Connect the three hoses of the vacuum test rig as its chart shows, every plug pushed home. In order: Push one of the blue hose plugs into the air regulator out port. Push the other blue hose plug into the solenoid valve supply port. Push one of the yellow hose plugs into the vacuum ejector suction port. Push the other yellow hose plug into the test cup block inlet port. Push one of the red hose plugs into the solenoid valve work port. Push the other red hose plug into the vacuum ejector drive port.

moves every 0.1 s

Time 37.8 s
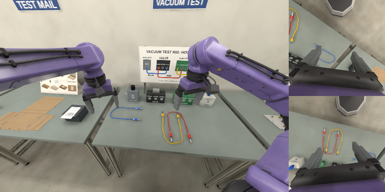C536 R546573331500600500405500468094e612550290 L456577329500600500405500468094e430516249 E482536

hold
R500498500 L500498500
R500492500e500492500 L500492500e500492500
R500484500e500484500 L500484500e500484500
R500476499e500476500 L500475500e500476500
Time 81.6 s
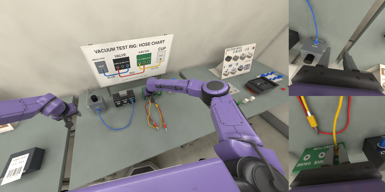C550 R508662381491596527405500468016e573577319 L396632320484595527413500450040e383529242 E490550

R500498500
R500498499
hold
R500498499
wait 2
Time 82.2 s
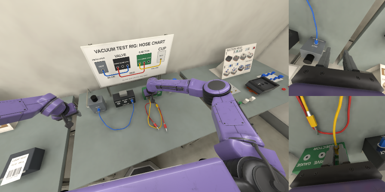C550 R508662380490596528405500468016e575577318 L396632320484595526413500450040e383529241 E490550

R500499499
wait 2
R500499499500500500500
R500499499500500500524
hold
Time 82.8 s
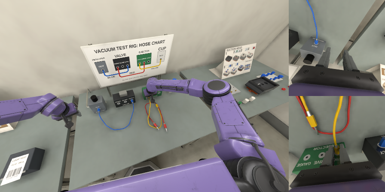C550 R508662380490596528405500468037e574577318 L396632320484595526413500450040e383529242 E490550

hold
R501500500
R501497499
R502488496
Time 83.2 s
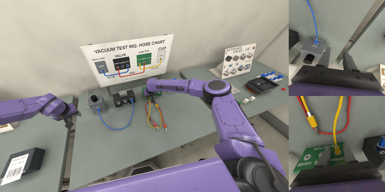C550 R508662380490596528405500468040e575576318 L396632320484595526413500450040e383529242 E490550

R506479490
R514474483
R523480475500501500500e532485490
R532495471501502500500e538491486
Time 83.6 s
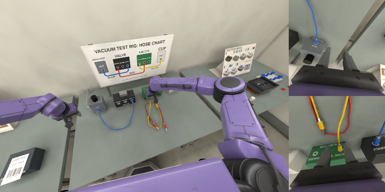C550 R513654374490595529405500468040e582571316 L396632320484595526413500450040e383529242 E490550

R536509471501503500500e538498484
R533517475500503500500e531504486
R527518480500503500500
R519515485
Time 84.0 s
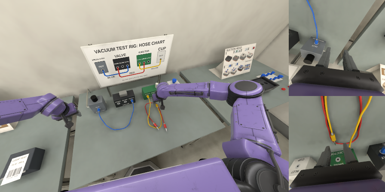C550 R524659365491595530404500472040e594571311 L396632320484595526413500450040e383530242 E490550

R513511490500501500500
hold
R503502498
hold
hold
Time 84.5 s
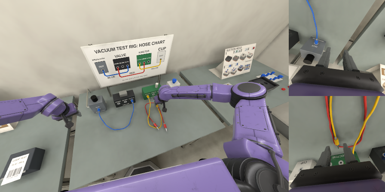C550 R527661364491595530404500472040e597572309 L396633320484595526413500450040e383529242 E490550

hold
R500508501500500500487
R500516502
R500523502
R500522502500499500500
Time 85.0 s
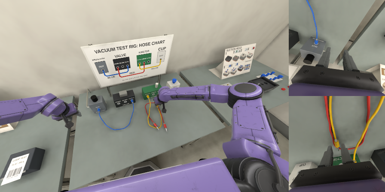C550 R527666364491595530404500472027e595574310 L396633320484595527413500450040e383529242 E490550

R500519500
R500513500500499500496
R496507499
R492503498
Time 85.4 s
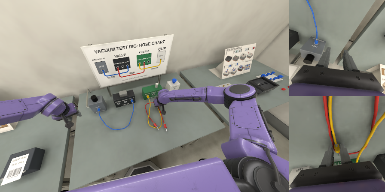C550 R526671364491595530404500471023e594576311 L396633320484595526413500450040e383529242 E490550

R488500496e494503503
R487500496 L500500500
R491499497
hold
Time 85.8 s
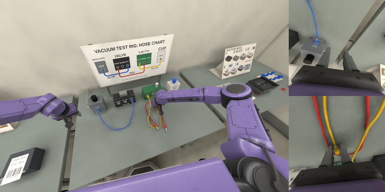C550 R523671363491595530404500471023e591576312 L396632320484595526413500450040e383529242 E490550

hold
hold
hold
hold
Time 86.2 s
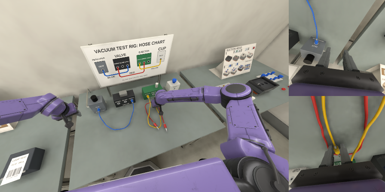C550 R522671363491595530404500471023e591576312 L396632320484595526413500450040e383529242 E490550

R499503503500495500500
R499505506500491500500
R500505506500491500500
hold
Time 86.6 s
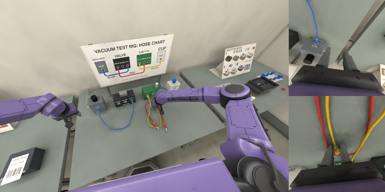C550 R522672364489595529406500465023e591577313 L396632320484595526413500450040e383529242 E490550

R500501500
hold
R500500499500500500477
hold
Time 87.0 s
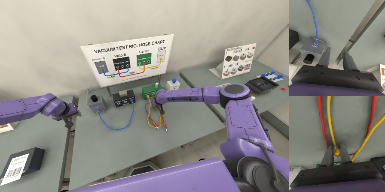C550 R522672365488595529407500463017e591577313 L396632320484595526413500450040e383529242 E490550

hold
hold
R500500500
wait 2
R503489501
R507477502
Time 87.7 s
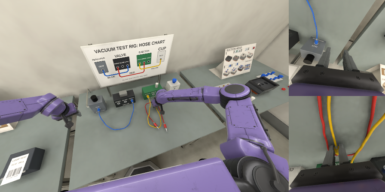C550 R522672365488595529407500463017e591577312 L396632320484595526413500450040e383529242 E490550

R516462505e519485490
R525456507499501500500e525482485
R538457511499502500500e531485480
R549464514e532488477
